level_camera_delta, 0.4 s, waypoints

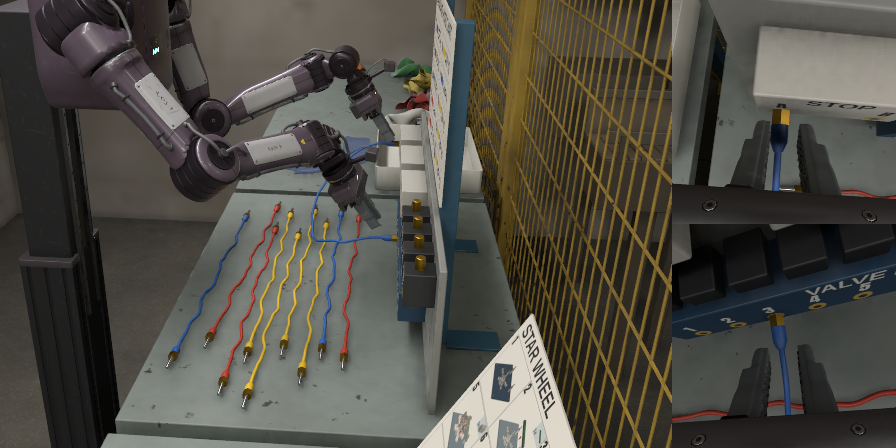R 92 660 1477, 55 83 9, -16 21 -96, 20. L 138 559 1749, 54 84 -4, -7 0 -100, 20. Base. Camera 771, 1 42 91, 100 -2 0

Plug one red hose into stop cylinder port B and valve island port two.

R418418471495543505500 L460455449500464500500 B500500500
